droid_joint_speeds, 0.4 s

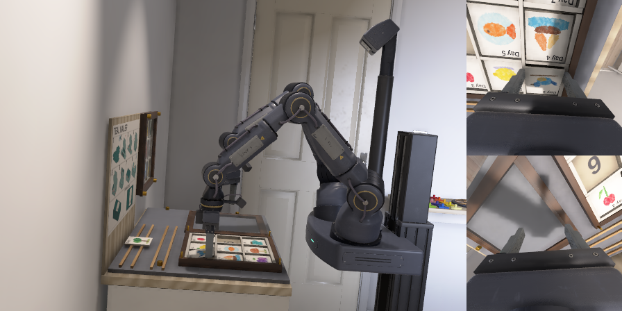R joints -39 43 -28 93 -1 53 51, 483 -77 959, 0 0 -100, 57 82 0, 81. L joints -14 47 -30 88 1 48 -7, 526 255 889, -1 0 -100, -1 100 0, 76. Torso joints 536. Base. Camera 521 1636 1332, -3 -99 -11, -100 2 8

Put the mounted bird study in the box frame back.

[0.00, 0.00, 0.00, 0.00, 0.00, 0.00, 0.00, 0.27, 0.00, 0.00, 0.00, 0.00, 0.00, 0.00, 0.00, 0.18, 0.000, 0.000, 0.000, 0.000]
